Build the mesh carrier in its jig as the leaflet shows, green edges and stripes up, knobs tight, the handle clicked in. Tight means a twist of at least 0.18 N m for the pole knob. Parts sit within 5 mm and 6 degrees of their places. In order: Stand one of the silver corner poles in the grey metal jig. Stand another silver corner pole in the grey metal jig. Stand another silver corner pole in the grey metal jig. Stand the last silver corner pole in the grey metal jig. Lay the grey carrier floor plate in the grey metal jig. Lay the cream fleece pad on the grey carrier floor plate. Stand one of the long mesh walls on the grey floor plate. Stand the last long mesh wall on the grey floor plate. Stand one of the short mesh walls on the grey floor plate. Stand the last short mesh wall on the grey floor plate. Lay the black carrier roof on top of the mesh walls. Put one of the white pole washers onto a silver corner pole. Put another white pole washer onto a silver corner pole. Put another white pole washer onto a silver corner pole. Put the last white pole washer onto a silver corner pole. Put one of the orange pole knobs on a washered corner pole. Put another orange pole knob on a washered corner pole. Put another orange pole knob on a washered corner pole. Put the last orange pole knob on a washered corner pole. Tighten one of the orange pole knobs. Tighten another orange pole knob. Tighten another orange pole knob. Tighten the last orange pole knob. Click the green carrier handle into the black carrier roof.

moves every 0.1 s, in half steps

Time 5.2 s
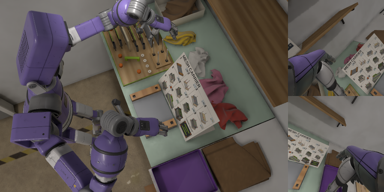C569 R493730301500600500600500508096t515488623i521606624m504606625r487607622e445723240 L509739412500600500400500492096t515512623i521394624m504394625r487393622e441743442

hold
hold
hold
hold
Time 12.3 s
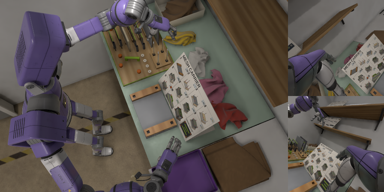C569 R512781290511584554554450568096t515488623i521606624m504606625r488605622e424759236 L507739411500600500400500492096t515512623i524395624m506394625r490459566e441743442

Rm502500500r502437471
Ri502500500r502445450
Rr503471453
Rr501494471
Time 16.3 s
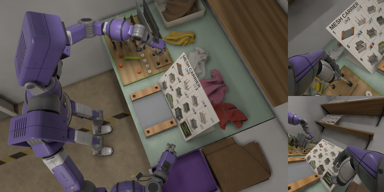C569 R512796290510584554555450567034t515523624i524571625m506571625r490540566e424765240 L505812435501600500400501498002t515462625i524446625m506445626r490460566e408769451

L483450460497500493500t500496499i500501500m500503499
L470466435496500491500t500494499m500505499r500500498
L463484414494500487500r500500497
L467494399492500486500
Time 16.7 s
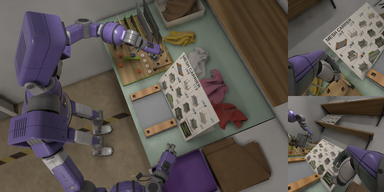C569 R512796290510584554554450567034t515523624i524571625m506571625r490540566e424765240 L499806419509600497400509498000t516460625i524446625m506446626r490460564e403771452

L479496391492500486500t499496499r500500498
L500496393494500487500
L516500391495502489500
L526500393493502490500
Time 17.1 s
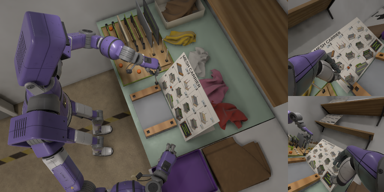C569 R512796290510584554554450567034t515523624i524571625m506571625r490540566e424765240 L500806395518598492402518498000t516460625i524446626m506446626r490460563e405781441

L528502394493500490500
L527502390496500491500e540532426
L528504392496500491500e537524425
L528504394495500489500e531522421
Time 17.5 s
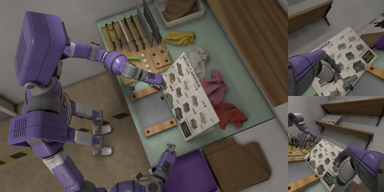C569 R512796290510584554554450567034t515523624i524571625m506571625r490540566e424765240 L506806371525596488403525497000t516460625i524446626m506446626r490460563e414788425

L528504394495500489500e528518418
L525504398496500491500e527514421
L526500395495500489500e535502430
L524502405496500491500e535492446
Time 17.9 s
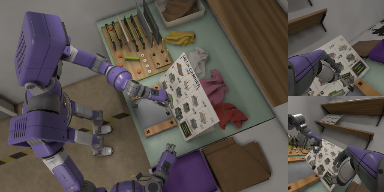C569 R512796290510584554555450567034t515523624i524571625m506571625r490540566e424765240 L512807349532594486405532496000t516460625i524446626m506446626r490460563e421790408

L522502421496502491500e529492451
L516508447e514498461
L509518475497500497500e501502478
L503516492
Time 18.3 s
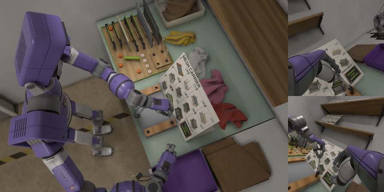C569 R512796290510584554554450567034t515523624i524571625m506571625r490540566e424765240 L516809339535592484406535496000t516460625i524446626m506446626r490460563e424789400

L500512500
hold
hold
L500502500
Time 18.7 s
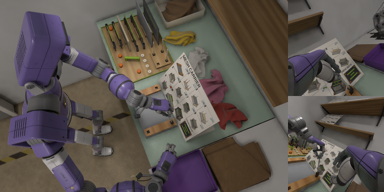C569 R512796290510584554555450567034t515523624i524571625m506571625r490540566e424765240 L516810339536592483407535496000t516460625i524446626m506446626r490460563e424789400

hold
hold
L502500504500504500500
L503502507500510500500
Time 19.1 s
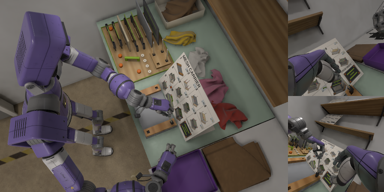C569 R512796290510584554555450567034t515523624i524571625m506571625r490540566e424765240 L516811339535592483406535498000t516460625i524446626m506446626r490460563e424789400

L506502508500510500500
L505504507500510500500
L504506505
hold
